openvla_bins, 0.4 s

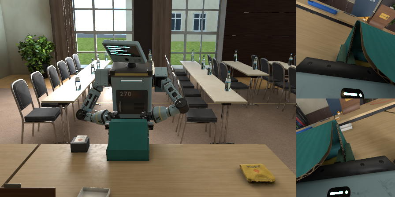R -275 252 1857, -6 51 -86, -100 3 9, 3. L -9 256 1858, 8 51 -86, -99 -5 -12, 3. Base. Camera 941, 1 -96 -29

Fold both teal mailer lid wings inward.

128 134 136 108 128 129 10 127 135 135 107 127 128 10 128 128 128
